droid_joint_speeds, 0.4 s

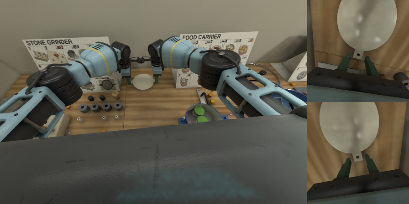R joints 100 1 -102 37 94 -74 -52, 628 -73 31, 0 0 -100, 100 -2 0, 42. L joints 96 6 -89 42 81 -79 -54, 631 104 32, 0 0 -100, -100 1 0, 43. Torso joints 452. Base. Head -6 60. Camera 152 -7 550, 49 -5 -87, -10 -99 0

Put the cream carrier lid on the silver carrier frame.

[-0.05, -0.03, 0.00, -0.08, -0.02, 0.03, -0.04, 0.62, -0.04, -0.04, 0.00, -0.08, -0.02, 0.04, -0.04, 0.61, 0.000, 0.000, 0.000, 0.000, 0.00, 0.00]
